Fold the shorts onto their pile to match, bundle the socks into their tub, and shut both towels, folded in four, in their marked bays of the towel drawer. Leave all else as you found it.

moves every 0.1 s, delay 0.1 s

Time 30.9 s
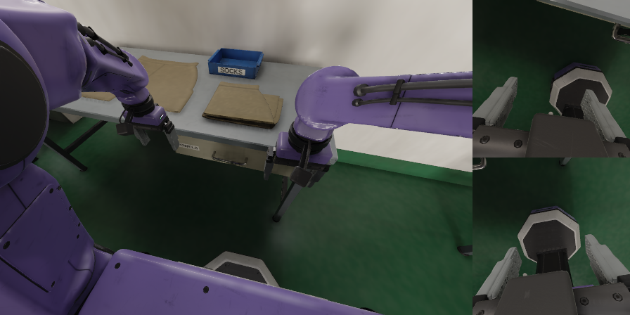C551 R533588303500600500598500482094e583506240 L441593338501600500598499479094e466507264 E511552

hold
E510496
E534486
E568473
E600460
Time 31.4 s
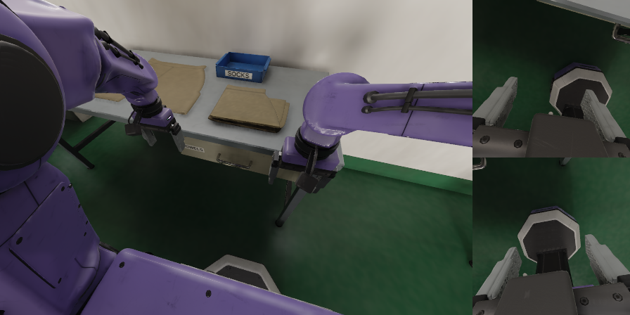C549 R541589298500600500596500471094e584506230 L454594343501600499595499469094e470508267 E518549

E620452
E622451
E606458
E574471
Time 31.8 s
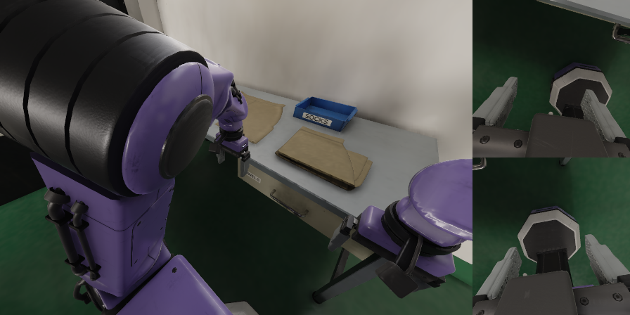C537 R568593271500600500571500430094e574510190 L513598351501600499569499428094e491511276 E546538

hold
hold
hold
hold
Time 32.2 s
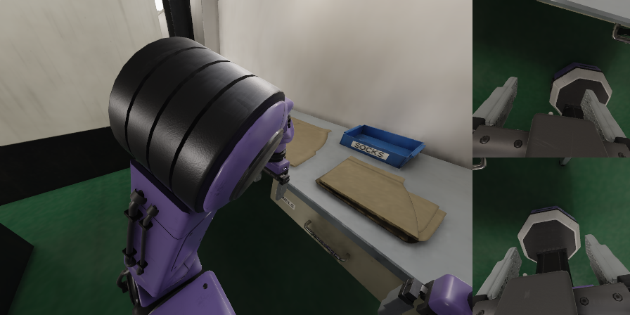C534 R573594261500600500560500420094e568512180 L530599348501600499558499419094e497513277 E554535

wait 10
Re501496502 Le502496501
hold
R500501500e502490503 L500501500e503491503
Re502489504 Le504490504
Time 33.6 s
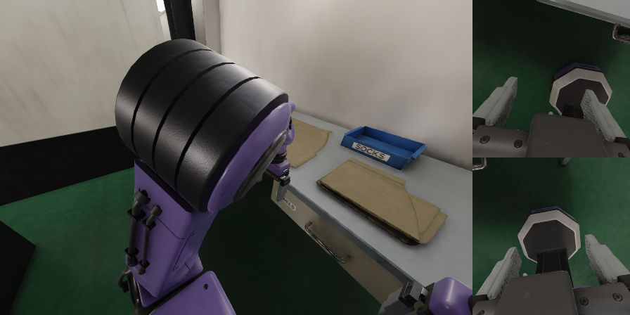C534 R573595261500600500560500420094e568512180 L530601348501600499558499419094e498513278 E554534

Re503487505 Le504487505
Re503486505 Le505487505
Re503485506 Le505486505
Re503483507 Le506485506
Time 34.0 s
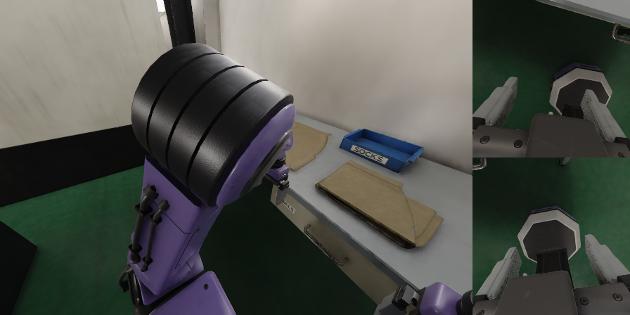C534 R573600261500600500560500420094e569512182 L530606348501600499558498419094e499513279 E554534

Re504482508 Le507483507
Re504480509 Le507482508
Re505479510 Le508481509
Re505478511 Le508480510
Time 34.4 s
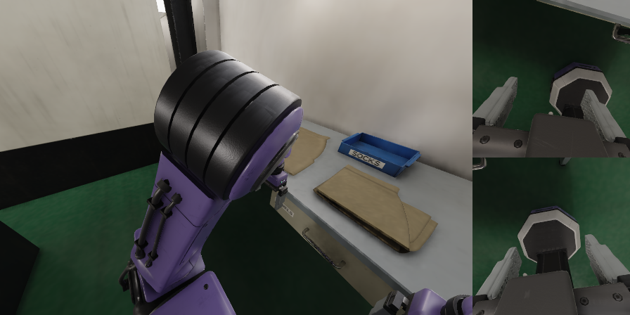C534 R573607261500600500560500420094e570512185 L530613348501600499558498419094e502514282 E554534

Re505477513 Le509479511
Re505477514 Le509479512
Re505477515 Le510479512
Re504477515 Le510479513
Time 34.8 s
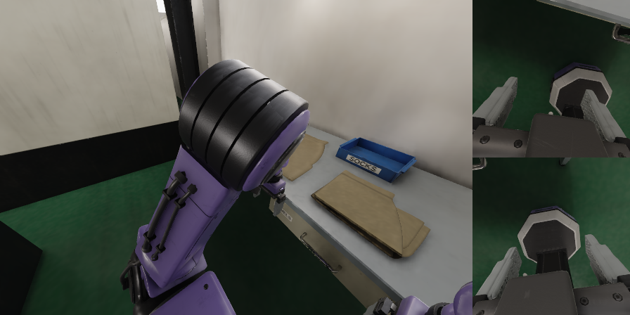C534 R573616261500600499560500420094e572514190 L530621348501600499558498419094e505516286 E554534

Re504477516 Le510480514
R500500500e504477517 Le510480514
Re504478518 Le510480515
Re504478518 Le510481516
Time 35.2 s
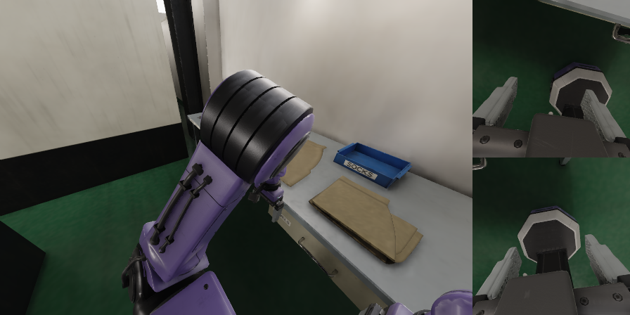C534 R573625261500600500560500420094e573515195 L530630348501600498558498419094e508519290 E554534

Re504479519 L500500500e509481516
Re503479519 Le509482516
Re503480520 Le509483516
Re503481520 Le509484516
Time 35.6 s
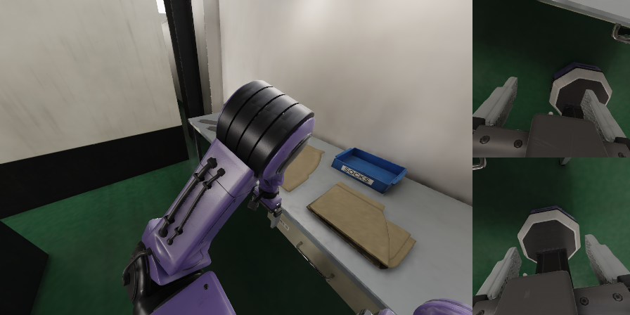C534 R573634261500600500560500420094e574517202 L530640348501600499558498419094e511522296 E554534

Re503482520 Le509484516
Re503482520 Le509485517
Re502483521 Le508485517
Re502483521 Le508486517
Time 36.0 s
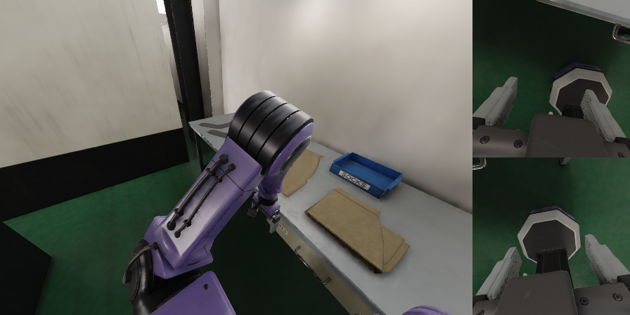C534 R573643261500600500560500420094e575520209 L530648348501600499558498419094e514526302 E554534

Re501484521 Le508487517
Re501485521 Le507487517
Re500486521 Le507488517
Re500486521 L500499500e506489517
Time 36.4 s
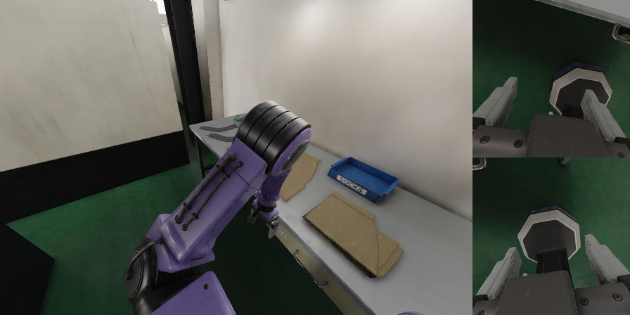C534 R573652261500600500560500420094e576524216 L530657348501600499558498419094e517530307 E554534

Re500487521 Le506489516
R500499500e500488521 Le506490516
Re499489519 Le506491515
Re499491517 Le504492514
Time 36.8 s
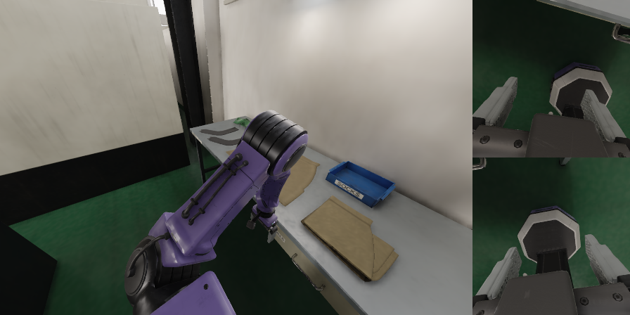C534 R573660261500600500560500420094e576529223 L530666348501600499558498419094e519536313 E554534

Re499492514 Le503494511
Re499494511 Le503495509
R500499499e499495510 Le502495507
Re499495508 Le502496507
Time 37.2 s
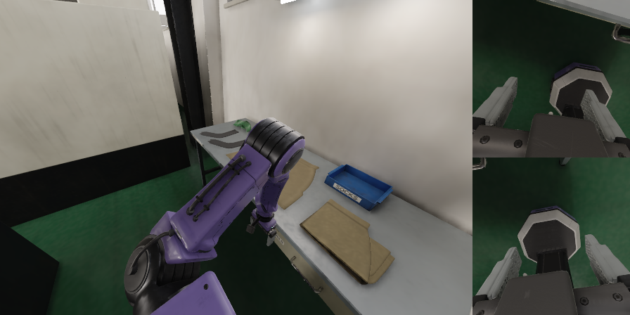C534 R573666261500600500560500420094e575533227 L530671348501600499558499419094e520540316 E554534

hold
Re500497505 L500499500e501497504
R500499500 Le501497503
hold
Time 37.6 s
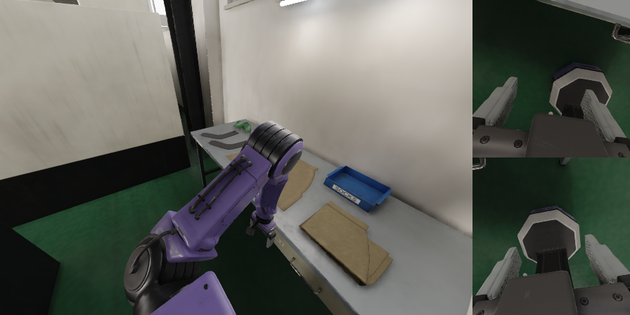C534 R573669260500600500560500420094e575535229 L530674348501600499558499419094e520542318 E554534

R500499500
hold
hold
Le496498503
Le489497510
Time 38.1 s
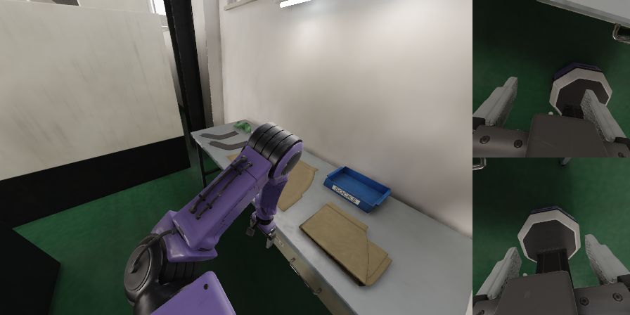C534 R573669260500600500560500420094e575535229 L530675348501600499558499419094e520542318 E554534

Le484496516
L500499500e481496518
Le481497518
Le482498517
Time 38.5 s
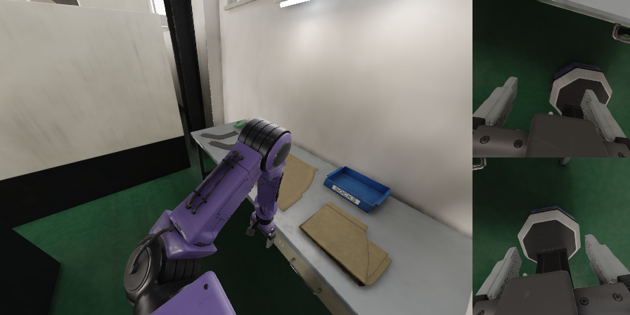C534 R573669260500600500560500420094e575535229 L530674348501600499558499419094e515541324 E554534

Le482499517
Le482500516
Le481501516
Le481501516
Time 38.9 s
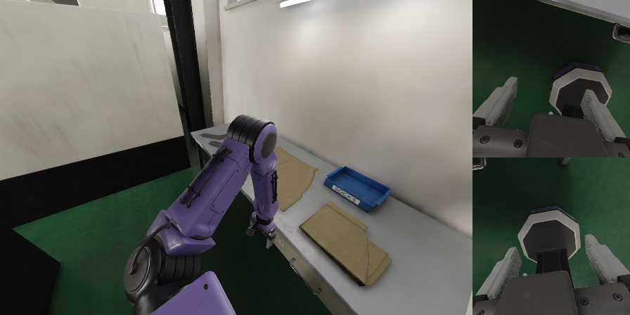C534 R573669260500600500560500420094e575535229 L530674348501600499558498419094e509541329 E554534

Le480502517
Le478504518
Le475506520
Le471508521
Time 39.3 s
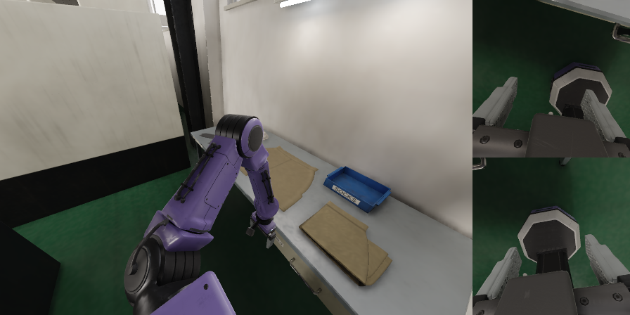C534 R573669260500600500560500420094e575535229 L530674348501600499558498419094e501542335 E554534

Le467511523
Le462515525
L500500500e457520527
Le452527528
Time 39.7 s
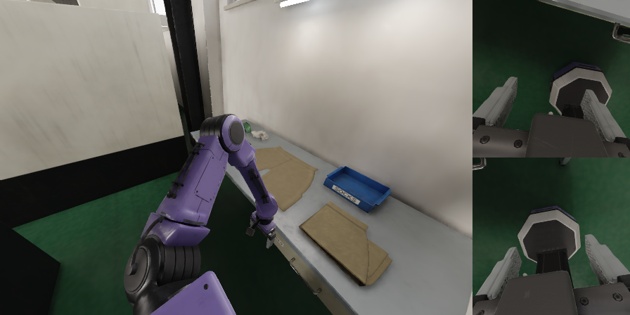C534 R573669260500600500560500420094e575535229 L530674348501600498558498419094e489546343 E554534

Le449534526
Le454534521
hold
L500499501
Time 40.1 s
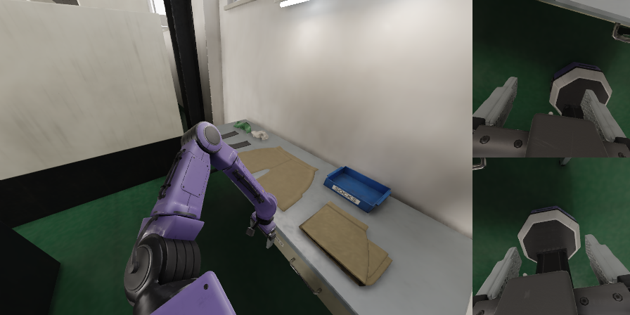C534 R573669260500600500560500420094e575535229 L530674348501600499558498419094e475556350 E554534

hold
hold
hold
hold
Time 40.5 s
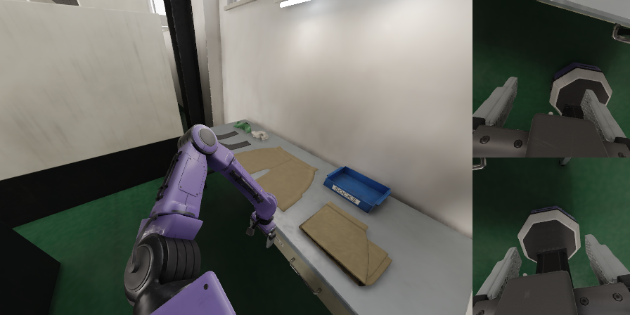C534 R573669260500600500560500420094e575535229 L530674348501600499558499419094e474557350 E554534

E495505
E474524
E442553
E410582
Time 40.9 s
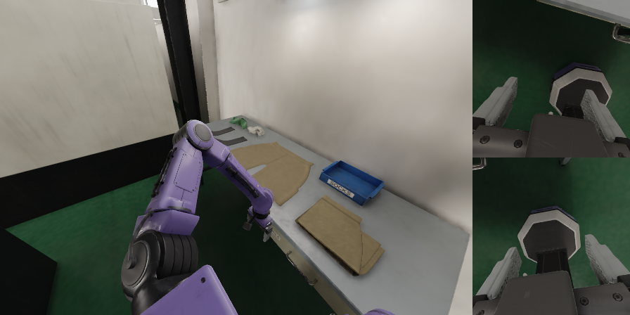C539 R570667267500600500567500426094e575533236 L519673351501600499565499424094e463555348 E549539

E392599
E394597
E417576
hold
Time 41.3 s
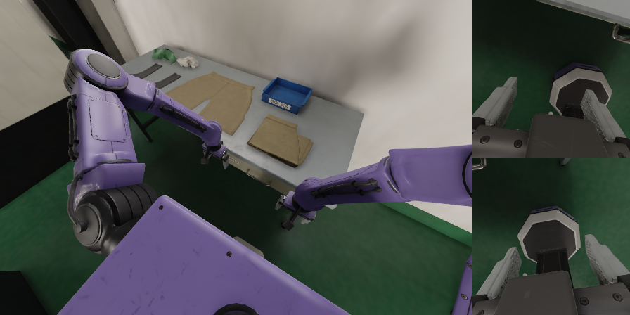C562 R548660296500600500592500460094e566526270 L467665352501600499591498458094e418548326 E525562

hold
hold
hold
hold
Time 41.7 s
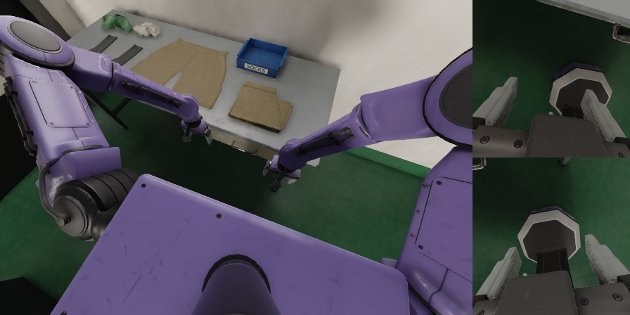C566 R544659301500600500594500467094e563525276 L458664350501600499594499465094e411547320 E520566

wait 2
R517496491 L497495502502500499500
R534492482 L494490504503500499500
R547489474 L492486505504500499500
R550490471 L492484504504500499500e483495486
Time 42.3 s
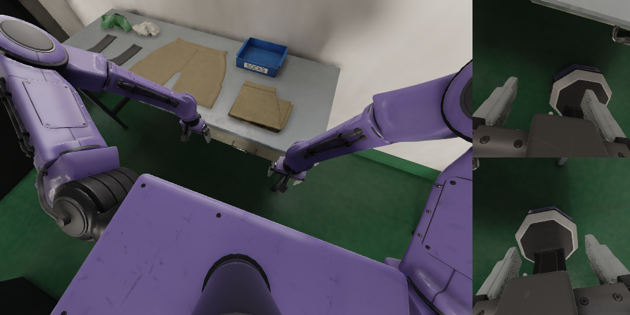C566 R552657297500600500595500467094e568521273 L457662351502600502594498465094e409546318 E520566

R551490471 L492484504505500498500
R551490472 L491484505505500498500
R551489472 L491484505505500498500
R551489472 L491484504505500499500
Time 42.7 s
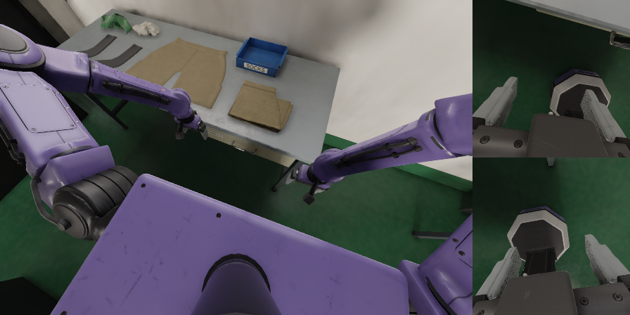C566 R569653288500600500595500467094e579517266 L454656352505600508593498464094e403544313 E520566

R553490471 L491485504505500499500
R554490471 L492485504505500499500e484498484
R555490471e543493458 L492485505504500499500
R554489471e542495452 L492484505504500498500
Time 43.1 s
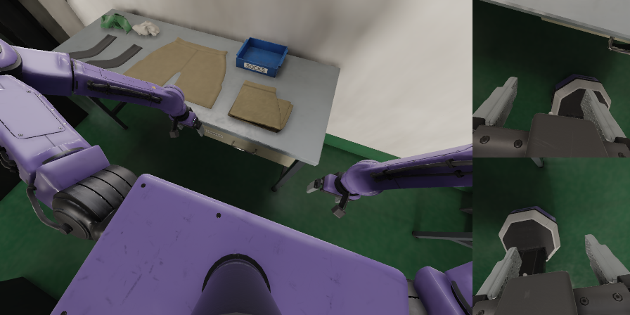C566 R586650278499600500594501467094e592514254 L451651354506599513593499464094e397543307 E520566

R553489471e539498447 L491484506504500499500
R552489471e534500444 L491484505505500498500
R552489471e528502442 L491485505505500499500
R551489470 L491485505505500498500
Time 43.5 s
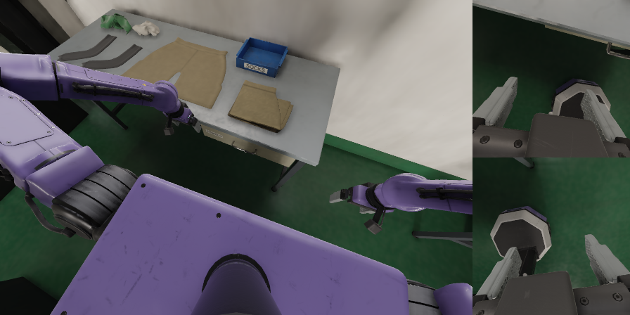C566 R604646269499600500595501467094e605513235 L448646355508598518593499464094e393543302 E520566

R551489471e511501452 L491484505505500499500
R548489473e503498465 L492485505504500499500e497489486
R535492481e499497481 L494489504503500499500e500489491
R521495490e498497493 L496494502e501493495
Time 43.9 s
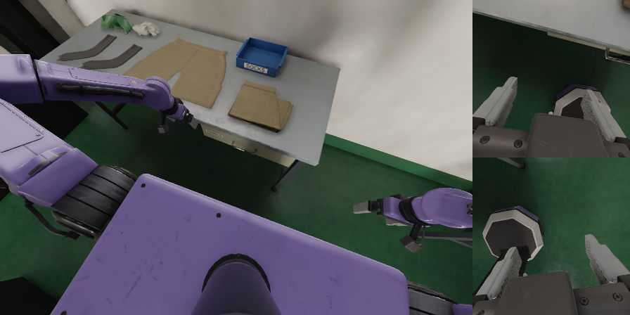C566 R619643261499600500595501467094e608514221 L445641357510597523593499464094e391540297 E520566

hold
hold
hold
R500499499 L500500500
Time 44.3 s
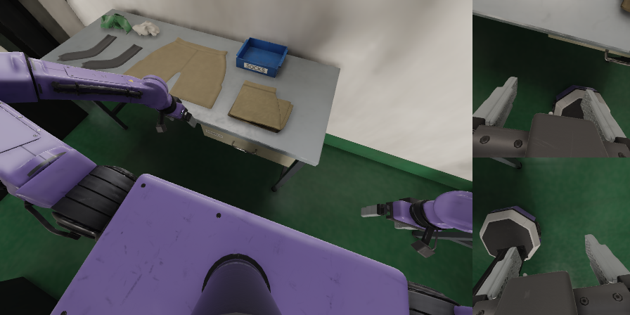C566 R621643259500600500594500467094e608513221 L445641357510597523593499464094e391539296 E520566

hold
hold
B500500502
B500500508
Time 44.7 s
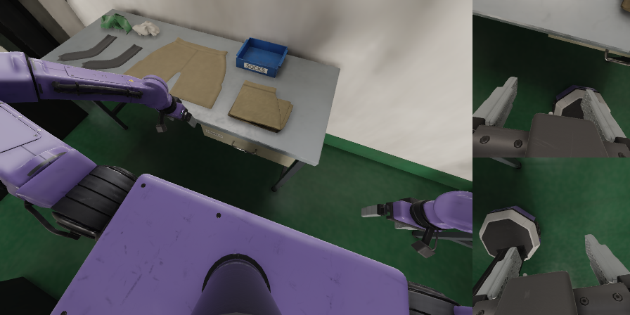C566 R621642259500600500594500467094e608513221 L445641357510597524593499464094e391539296 E520566

B500500517
B500500527
R499500501 L498500500 B500500536
B500500545
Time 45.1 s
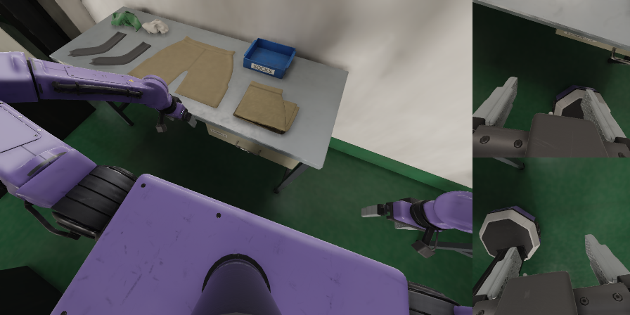C566 R621642259500600500594500467094e608513221 L445641357510597523593499464094e391539296 E520566

L498500500500499500500 B500500552
R500500501 B500500559
B500500566
L500500499 B500500572
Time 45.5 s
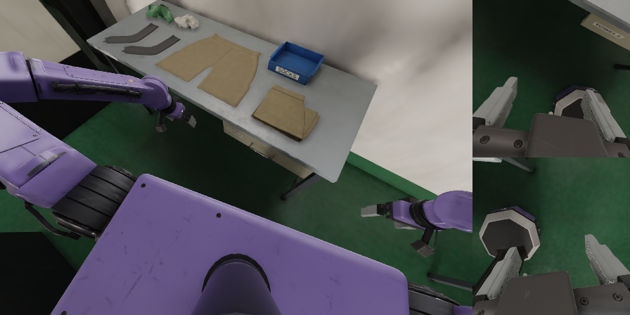C566 R621643260500600500594500467094e608513221 L445641357510597524594499465094e391539296 E520566

B500500576
R499499501 L499500499 B500500579
B500500582
B500500584
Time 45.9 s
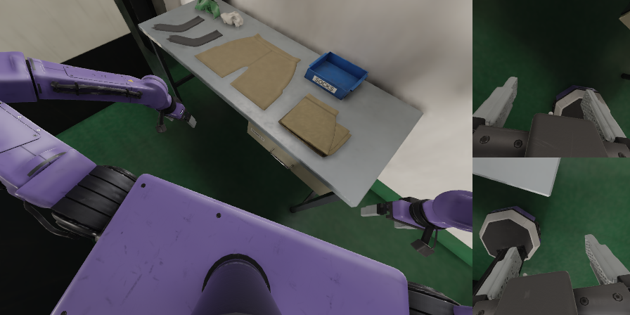C566 R621642260500600500594500467094e608513221 L444641357510597524594499465094e391539296 E520566

B500500585
B500500585
B500500583
B500500580
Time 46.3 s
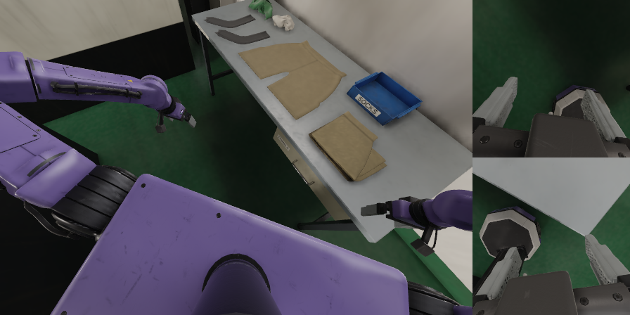C566 R621642260500600500594500467094e608513221 L444641357510597524594499465094e391539296 E520566

B500500577
B500500573
B500500567
R500500499 B500500561
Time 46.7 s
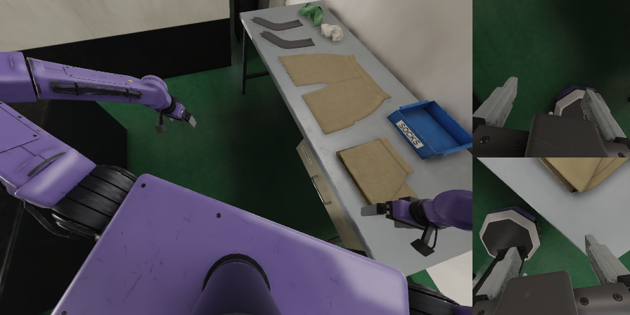C566 R621642260500600500594500467094e608513221 L445641357510597524594499465094e391539296 E520566

L501500500 B500500554
B500500546
R501500499 B500500538
B500500529
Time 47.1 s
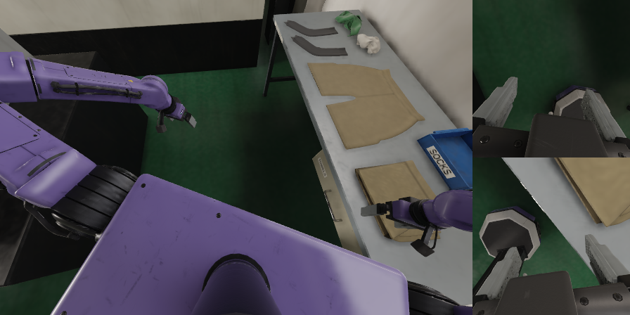C566 R621642260500600500594500467094e608513221 L445641357510597524594499465094e391539296 E520566

L501500500 B500500520
B500500511
R501500499 L502499501 B501500504
L501499501 B505500500
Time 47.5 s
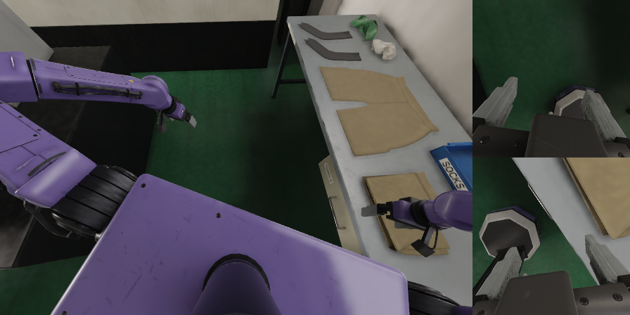C566 R621642260500600500594500467094e608513221 L445641357510597524594499465094e391539297 E520566

B511500499
R500501501 B517500499
B522500499
B528500499
